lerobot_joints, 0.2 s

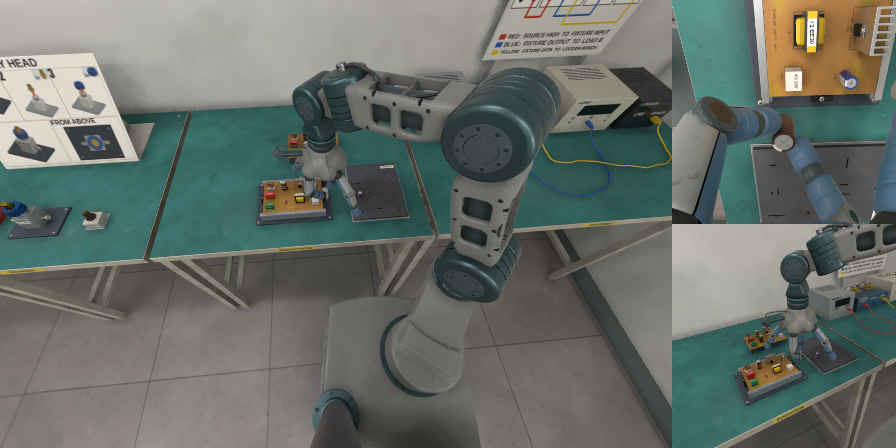R joints 28 -83 14 100 1 66 91, 425 227 100, 1 0 -100, 79 -61 1, 14, tips 0 -16 157, 108 0 150, 0 17 157, -108 0 150. Torso joints 487. Camera 7 168 642, 50 4 -86, 7 -100 0
{"j1.pos": 27.7, "j2.pos": -82.5, "j3.pos": 13.7, "j4.pos": 100.1, "j5.pos": 0.9, "j6.pos": 65.9, "j7.pos": 91.4, "grip.pos": 9, "thumb_x.pos": 0.0, "thumb_y.pos": -16.2, "thumb_z.pos": 157.3, "index_x.pos": 108.0, "index_y.pos": 0.0, "index_z.pos": 150.3, "middle_x.pos": 0.0, "middle_y.pos": 16.5, "middle_z.pos": 157.5, "ring_x.pos": -107.9, "ring_y.pos": 0.0, "ring_z.pos": 149.8, "t1.pos": 486.7}

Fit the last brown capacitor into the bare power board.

{"j1.pos": 23.8, "j2.pos": -80.9, "j3.pos": 16.5, "j4.pos": 96.3, "j5.pos": 0.9, "j6.pos": 66.9, "j7.pos": 84.3, "grip.pos": 0, "thumb_x.pos": 0.0, "thumb_y.pos": -12.3, "thumb_z.pos": 155.0, "index_x.pos": 107.6, "index_y.pos": 0.0, "index_z.pos": 150.5, "middle_x.pos": 0.0, "middle_y.pos": 9.9, "middle_z.pos": 154.3, "ring_x.pos": -108.4, "ring_y.pos": 0.0, "ring_z.pos": 149.3, "t1.pos": 486.7}
